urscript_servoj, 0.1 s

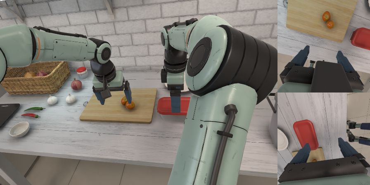R joints 2 31 16 76 -31 72 -71, 453 -179 170, 1 0 -100, -100 0 -1, 94. L joints -44 35 -30 86 -13 51 29, 452 43 164, 21 2 -98, 9 -100 0, 94. Torso joints 282. Camera -66 -202 594, 77 23 -59, 18 -97 -14
servoj([0.0278, 0.5363, 0.2742, 1.3274, -0.5405, 1.2528, -1.2325]) # right
rq_move(1) # right
servoj([-0.7677, 0.6072, -0.5163, 1.4936, -0.2200, 0.8921, 0.5101]) # left
rq_move(0) # left
set_torso([0.282])

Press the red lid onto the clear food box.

servoj([0.0218, 0.4522, 0.2855, 1.3871, -0.5192, 1.2869, -1.2239]) # right
servoj([-0.7674, 0.6078, -0.5162, 1.4928, -0.2199, 0.8923, 0.5100]) # left
